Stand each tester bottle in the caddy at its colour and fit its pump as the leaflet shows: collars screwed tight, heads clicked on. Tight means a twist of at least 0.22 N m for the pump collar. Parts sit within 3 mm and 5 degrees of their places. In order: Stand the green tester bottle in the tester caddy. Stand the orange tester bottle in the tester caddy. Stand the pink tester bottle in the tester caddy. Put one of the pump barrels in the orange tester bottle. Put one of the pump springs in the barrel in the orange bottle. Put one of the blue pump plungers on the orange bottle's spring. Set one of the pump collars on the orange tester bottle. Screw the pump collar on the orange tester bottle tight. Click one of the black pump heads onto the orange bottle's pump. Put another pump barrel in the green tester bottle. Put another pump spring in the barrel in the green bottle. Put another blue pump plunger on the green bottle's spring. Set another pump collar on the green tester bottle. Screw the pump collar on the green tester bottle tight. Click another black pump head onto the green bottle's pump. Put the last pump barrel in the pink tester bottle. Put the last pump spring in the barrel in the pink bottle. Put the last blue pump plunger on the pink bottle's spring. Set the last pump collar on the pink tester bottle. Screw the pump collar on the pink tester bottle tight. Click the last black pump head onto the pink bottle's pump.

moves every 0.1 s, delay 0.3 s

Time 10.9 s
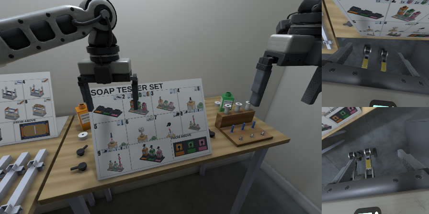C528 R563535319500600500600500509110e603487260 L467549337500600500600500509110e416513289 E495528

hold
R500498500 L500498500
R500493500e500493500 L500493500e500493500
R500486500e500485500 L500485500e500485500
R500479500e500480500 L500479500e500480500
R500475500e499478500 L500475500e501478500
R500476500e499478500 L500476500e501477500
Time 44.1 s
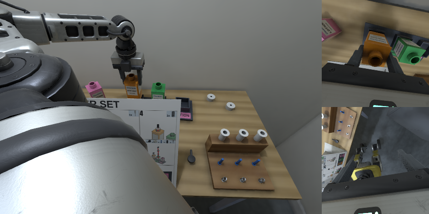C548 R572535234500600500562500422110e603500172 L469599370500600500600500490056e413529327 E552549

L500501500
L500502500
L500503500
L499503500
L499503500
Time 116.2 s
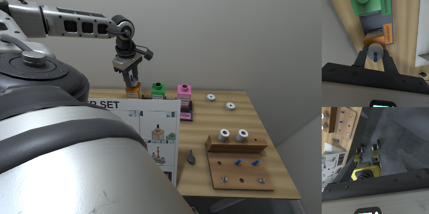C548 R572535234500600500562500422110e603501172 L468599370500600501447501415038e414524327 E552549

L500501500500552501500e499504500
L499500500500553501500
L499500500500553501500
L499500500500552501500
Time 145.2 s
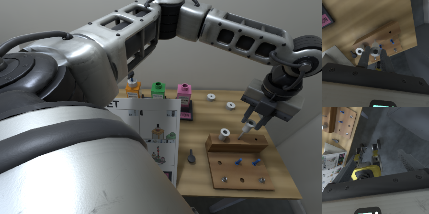C548 R572534234500600500562500422110e603500172 L566585313501600499575499434027e498523342 E552549

L472485542500497500500
L470488543501497500500e464493509
L469489543501497501500
L467490541500497501500
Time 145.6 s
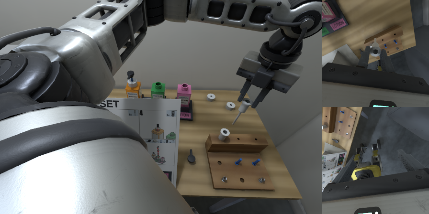C548 R572534234500600500562500422110e603500172 L559575323501600499577499436027e489520345 E552549

L463491538500497500500
L460491535500497500500
L457491531500497501500
L454491527501497501500
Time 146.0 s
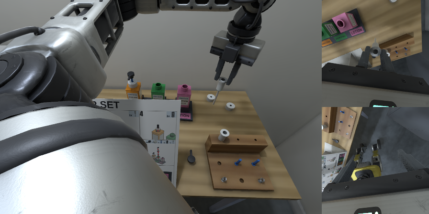C548 R572535234500600500562500422110e603501172 L543570344500600500580500440027e468520349 E552549

L452490523501497500500
L451491521500497500500
L451493519500497501500
L454497518500497501500
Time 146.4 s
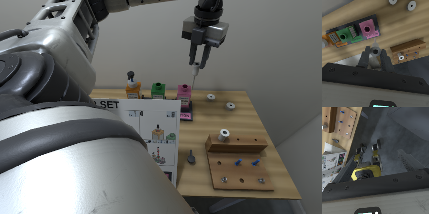C548 R572535234500600500562500422110e603501172 L523566357500600500583500444027e449522347 E552549

L462503515
L471509511500498501500
L484513506
L494513502
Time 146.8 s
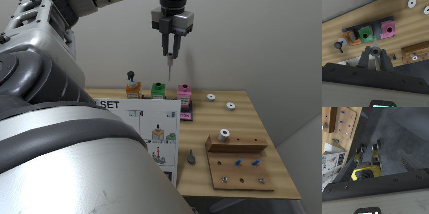C548 R572535234500600500562500422110e603501172 L502564365500600500585500447027e434525342 E552549

L499508500
hold
hold
hold
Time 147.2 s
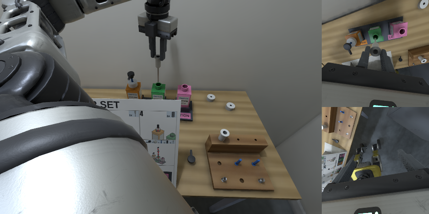C548 R572535234500600500562500422110e603501172 L496569368499600500586501449027e430526340 E552549

L500506499501500499500
L500512498501500498500
L500521499
L500527500
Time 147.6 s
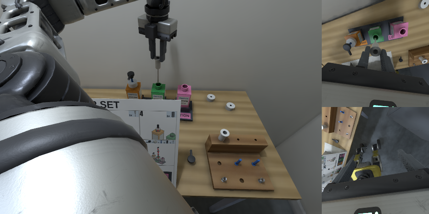C548 R572535234500600500562500422110e603501172 L496570367500600501586500448027e430526340 E552549

L500528500
L500525500
L500519500
L500513500
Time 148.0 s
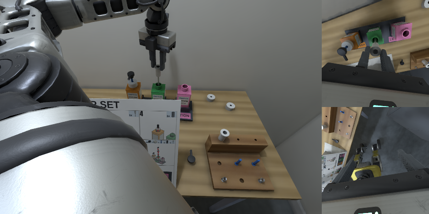C548 R572535234500600500562500422110e603501172 L496581367501600501586500448027e429528339 E552549

L500509500
L500508500
L500508500
L500509500
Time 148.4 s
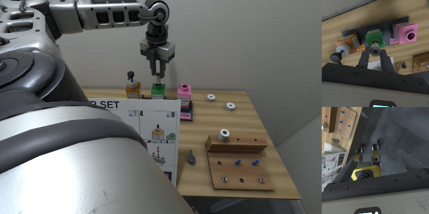C548 R572535234500600500562500422110e603501172 L496588367501600501586500448027e429529339 E552549

L500512500
L501514500
L501513500
L500510500
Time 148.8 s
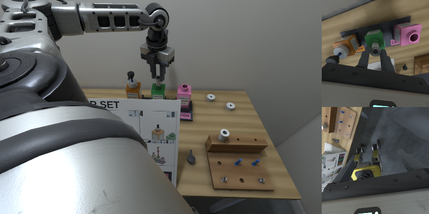C548 R572535234500600500562500422110e603501172 L496592367501600501586500449027e429529339 E552549

L500508500
L500506500
L500503500
hold
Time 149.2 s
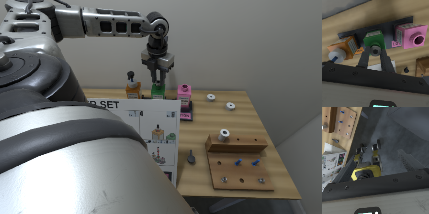C548 R572535234500600500562500422110e603501172 L496597367501600501586500449027e430530340 E552549

hold
L500500500500500500523
hold
hold
hold
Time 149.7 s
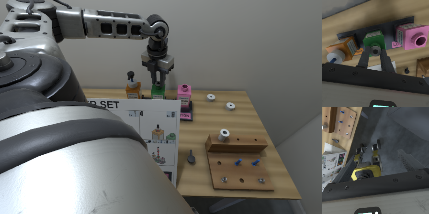C548 R572535234500600500562500422110e603501172 L496598367501600501586500448027e430530340 E552549

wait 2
L501490499
L505482496
L516482489
Re500500499 L527486481e518494509
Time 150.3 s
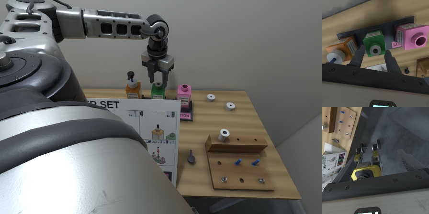C548 R572535234500600500562500422110e603501172 L496597367501600501586500448050e430530340 E552549

L536490475
L541494472500500500482
L542498470
L542500470
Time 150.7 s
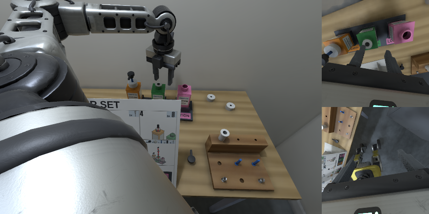C548 R572535234500600500562500422110e603501172 L505590361501600501586500449050e436527343 E552549

L543501470
L543501471e544496507
L543502470499500500500e546496504
L542503470e547499501
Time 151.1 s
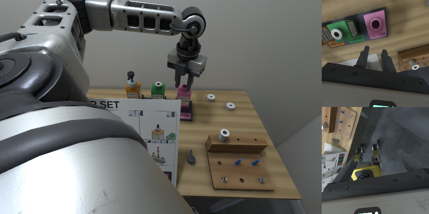C548 R572535234500600500562500422110e603501172 L524589348501600501586500448032e454527348 E552549

L541504469e548500497
L540505467
L539506466
L537508465
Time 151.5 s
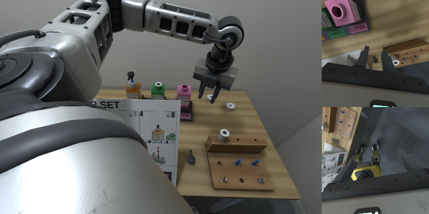C548 R572536234500600500562500422110e603501172 L543591335500600501586500449032e475526349 E552549

L535511465500500500500
L533514464
L530517462
L526520460
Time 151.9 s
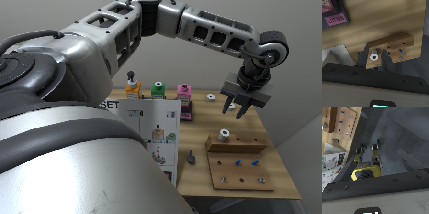C548 R572535234500600500562500422110e603501172 L560594319500600501586500449032e495528344 E552549

L521524460
L518527460
L516529462
L514529465e522515476
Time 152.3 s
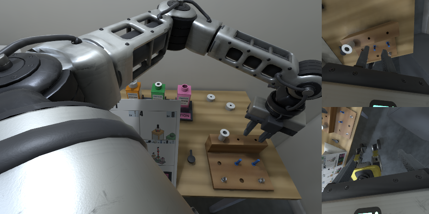C548 R572535234500600500562500422110e603501172 L572602302500600501586501449032e511534334 E552549

L510528473499500500500e517514479
L507525482
L504520492
L501514498
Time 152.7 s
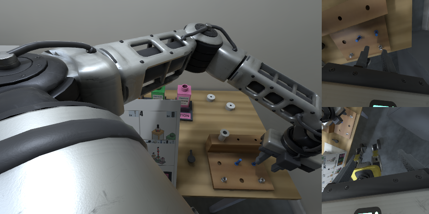C548 R572535234500600500562500422110e603501172 L579614286500600500586500448032e522541323 E552549

L500507500
L500502500
hold
L500500500
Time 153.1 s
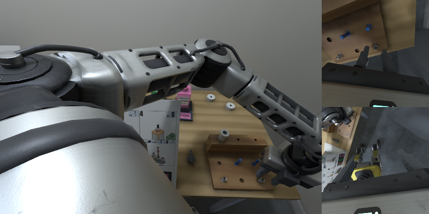C548 R572535234500600500562500422110e603501172 L580623283500600500586500449032e523545320 E552549

hold
L500502500
L500504500
L500505500
L500505500
L500505500
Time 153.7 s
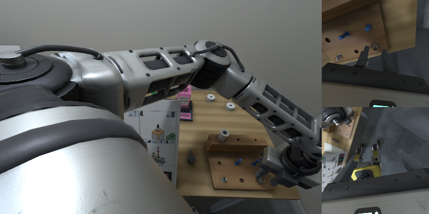C548 R572535234500600500562500422110e603501172 L580623283500600500586500449032e523545320 E552549

L500505500
L500505500
L500505500
hold
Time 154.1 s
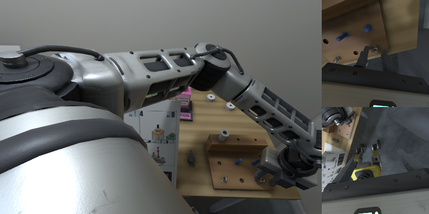C548 R572535234500600500562500422110e603501172 L580626283500600500586500449032e523547320 E552549

L500502500
L500501500501500500468
hold
hold
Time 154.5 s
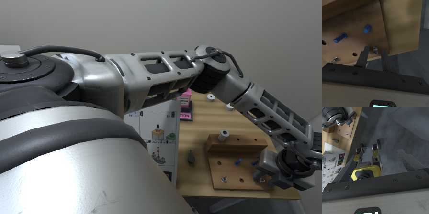C548 R572535234500600500562500422110e603501172 L580627283500600500586500448032e523547319 E552549

hold
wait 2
L499489501
L496478501
L487470505
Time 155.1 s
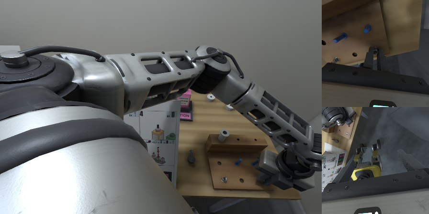C548 R572535234500600500562500422110e603501172 L580627283500600501586501448011e524547319 E552549

L476466510
L467467514499500500500
L462470516
L460473518
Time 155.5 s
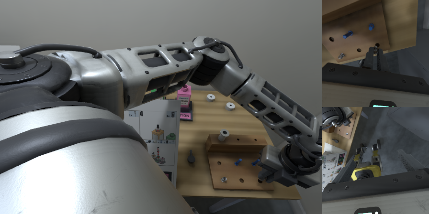C548 R572535234500600500562500422110e603501172 L578619284500600501586500448011e521542323 E552549

L459475521
L460478524
L461480528
L463483531
